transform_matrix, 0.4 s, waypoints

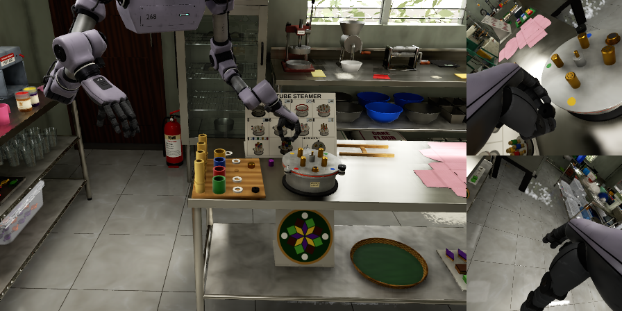R 481 -310 413, 0 0 -100, 82 57 0, 96, tips 15 -12 123, 26 105 124, 5 106 125, -16 106 122, -40 102 103. L 259 422 153, 1 0 -100, -50 -87 0, 23, tips 15 -28 124, 22 -66 125, 5 -66 125, -12 -43 56, -28 -40 51. Base. Camera 1518 -524 806, -79 43 -43, 48 88 0
right matrix: -0.571 0.821 0.000 0.481 0.821 0.571 0.001 -0.310 0.001 0.000 -1.000 0.413; gripper: 0.096; thumb: 0.015 -0.012 0.123; index: 0.026 0.105 0.124; middle: 0.005 0.106 0.125; ring: -0.016 0.106 0.122; little: -0.040 0.102 0.103
left matrix: 0.865 -0.502 0.007 0.259 -0.502 -0.865 -0.005 0.422 0.008 0.001 -1.000 0.153; gripper: 0.023; thumb: 0.015 -0.028 0.124; index: 0.022 -0.066 0.125; middle: 0.005 -0.066 0.125; ring: -0.012 -0.043 0.056; little: -0.028 -0.040 0.051
base: 0.000 0.000 0.000

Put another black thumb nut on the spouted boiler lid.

right matrix: -0.571 0.821 -0.001 0.481 0.821 0.571 0.002 -0.310 0.002 0.000 -1.000 0.413
left matrix: 0.977 -0.211 0.004 0.269 -0.211 -0.977 0.003 0.448 0.004 -0.004 -1.000 0.159; gripper: 0.008; thumb: 0.016 -0.037 0.122; index: 0.022 -0.061 0.124; middle: 0.005 -0.063 0.124
